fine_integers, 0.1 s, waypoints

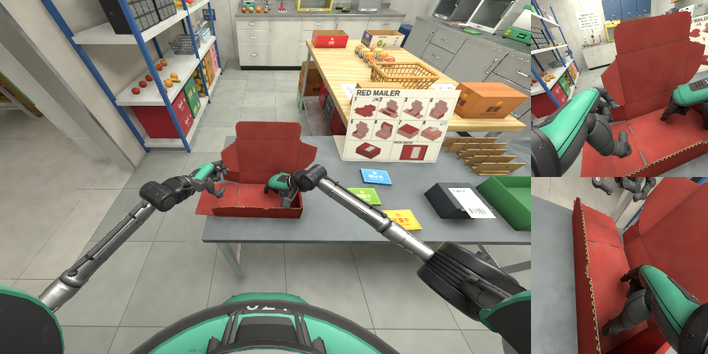R 471 -37 15, 1 0 -100, 63 78 1, 65, tips 15 -9 124, 15 98 126, 6 43 74, -10 40 66, -22 39 60. L 471 139 110, 22 -51 -83, -96 2 -27, 29, tips 16 -17 107, 16 -77 108, 6 -44 74, -10 -40 66, -21 -39 59. Base. Head 0 47. Camera 102 1 584, 64 1 -77, 1 -100 0
47126,-3664,1461,10431,29513,126,6451,1456,-860,12383,1476,9832,12585,618,4350,7423,-1005,4025,6602,-2158,3880,5980,47101,13867,11006,19132,-21007,8084,2875,1616,-1655,10669,1609,-7702,10769,635,-4358,7393,-955,-3985,6577,-2102,-3896,5916,0,0,0,80,8196

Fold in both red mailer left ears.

46929,-4066,-139,10464,29576,-37,4979,1553,-359,12481,1524,10066,12498,595,4325,7469,-1015,3943,6636,-2153,3874,5923,48601,13879,11006,19132,-20992,8056,2914,1602,-1695,10688,1596,-7698,10806,636,-4359,7319,-962,-3994,6547,-2070,-3909,5917,-2,-9,0,85,8166
